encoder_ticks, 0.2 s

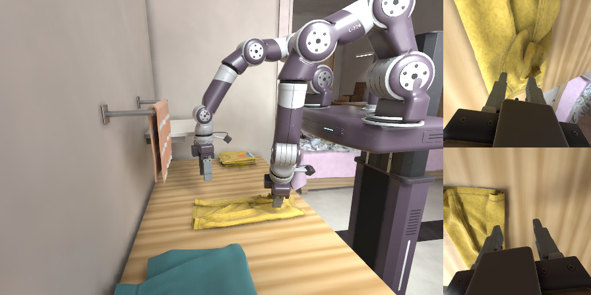R joints -9 44 40 62 0 35 0, 510 -120 884, 0 0 -100, 15 -99 0, 54. L joints -12 22 81 74 83 31 -83, 288 25 834, -11 -49 -86, -19 -84 50, 35. Torso joints 790. Base. Camera 567 709 1212, -14 -95 -26, -99 15 -3
1949,2554,2498,2748,2049,2441,2048,54,1911,2294,2965,2893,2997,2395,1100,35,790,0,0,2048

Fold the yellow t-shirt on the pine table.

1950,2553,2495,2749,2049,2445,1978,54,1897,2269,2897,2964,2909,2348,1152,35,790,0,0,2048
